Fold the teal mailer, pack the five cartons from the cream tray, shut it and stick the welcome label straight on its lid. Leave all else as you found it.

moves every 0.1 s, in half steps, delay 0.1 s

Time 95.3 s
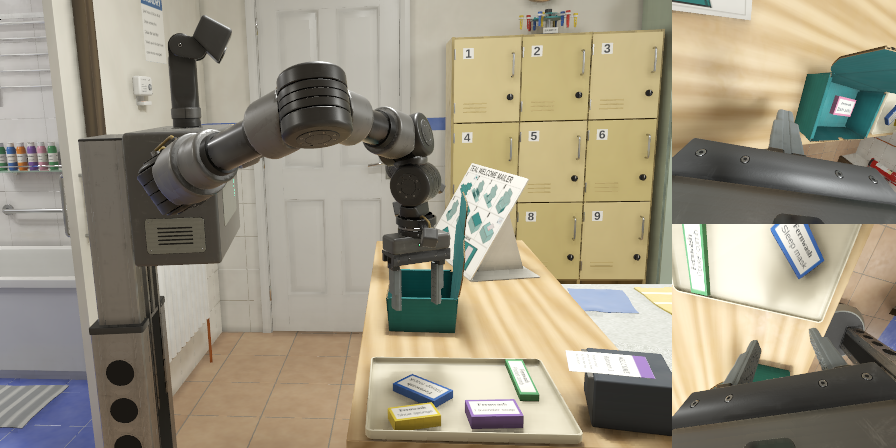C511 R536589502500600500409500458068e495500463 L552589619515591461486462408000e503508693

R500512403498450501500
R498526413500474500500
R497542420
R496550434
R499546448
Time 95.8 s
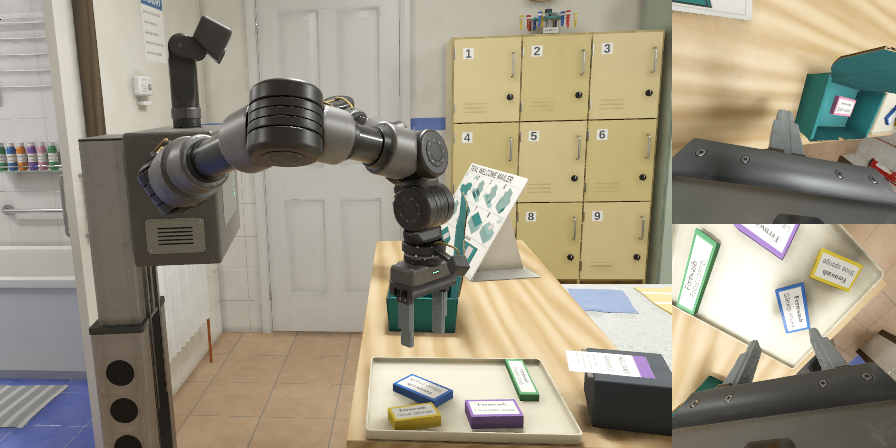C511 R535597477500600501426500432068e485507450 L552589619515591461486463408000e503508693

R498528470e494510492
hold
R500498500
hold
hold
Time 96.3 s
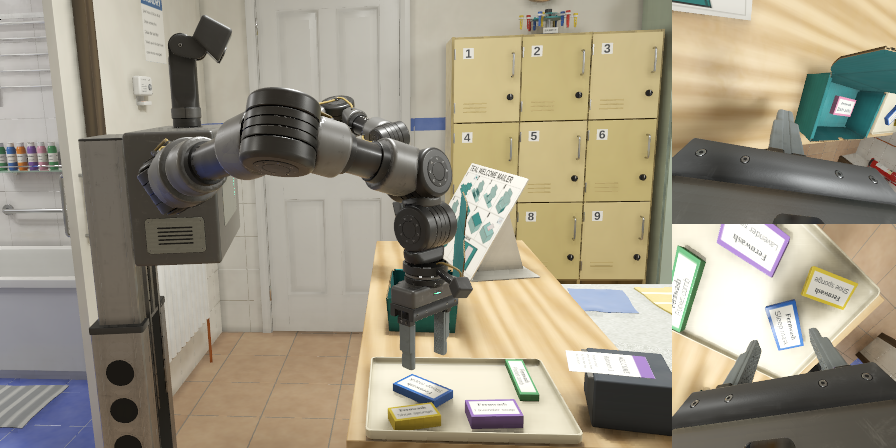C511 R535600473500600500426500433068e484508449 L552589619515591461486462408000e503508693

R499518498e499518494
R498536496500498500500e503534492
R497550499e506536495
R498550501e507536497
R496542502e505532498
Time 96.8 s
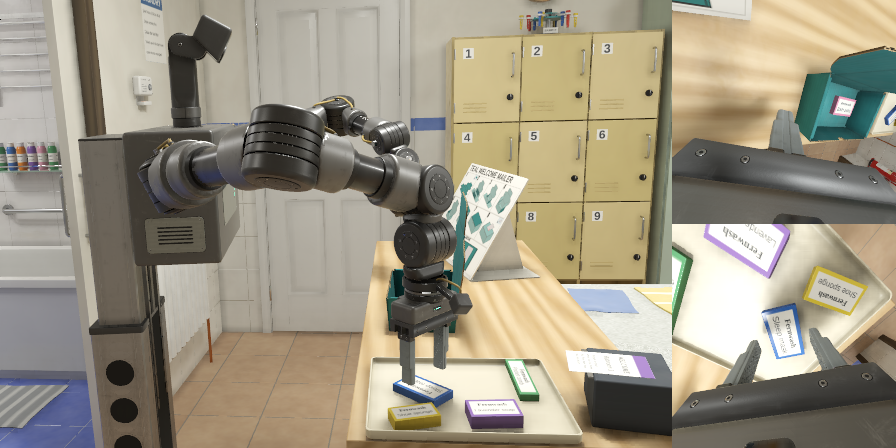C511 R535608473500600500427500432068e485513448 L552589619515591461486463408000e503508693

R498530501e499528494
R498516501499500498500
R498510501
hold
R500502500
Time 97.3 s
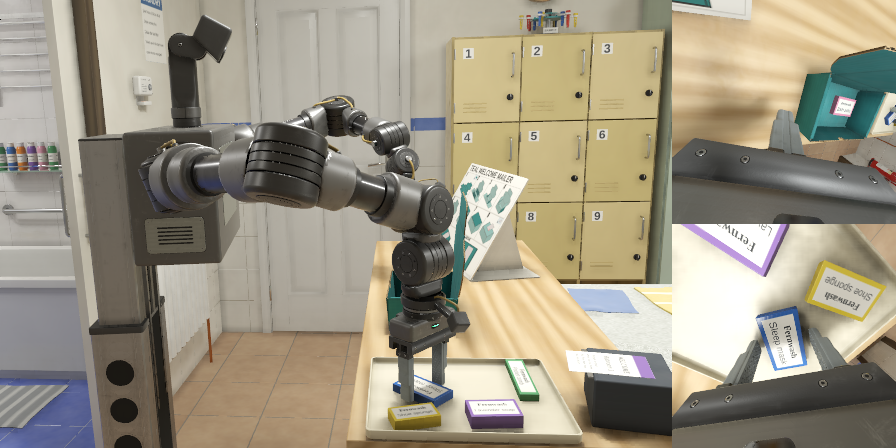C511 R534614473500600500427500432068e485519448 L552589619515591461486462408000e503508693

hold
R500500500500500500460
R498500501500500500460
R498500501500500500460
R500500500500500500460
R500500500500500500460
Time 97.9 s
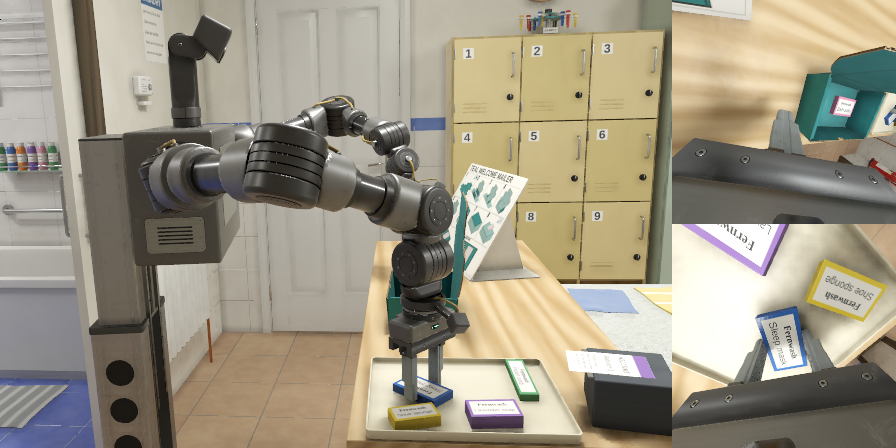C511 R534614473500600500427500432049e485519447 L552589619515591461486462408000e503508693

R500500500500500500490
R500500500500500500490
R500500500500500500490
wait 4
R498488501
R497472499
R499456498
R498442501
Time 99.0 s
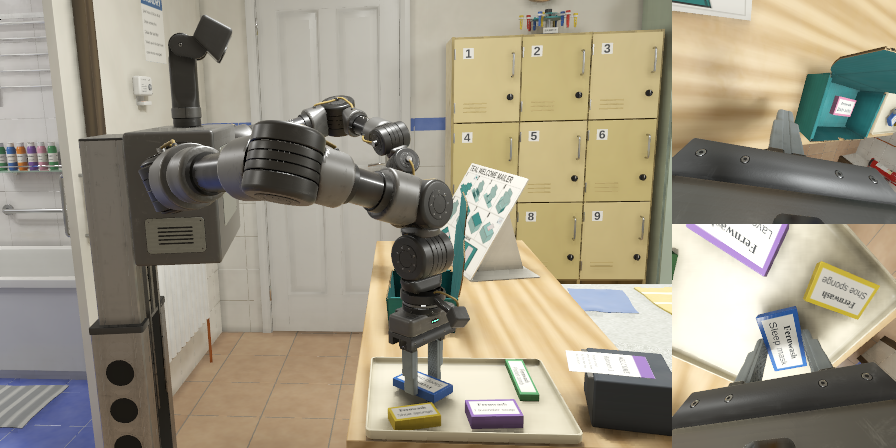C511 R534611473500600500427500432048e485518447 L552589619515591461486462408000e503508693

R499420527
R501408556500502500500
R501428585500516500500e528446538
R502456602501534502500e540448550
R502478611501556502500e550464558
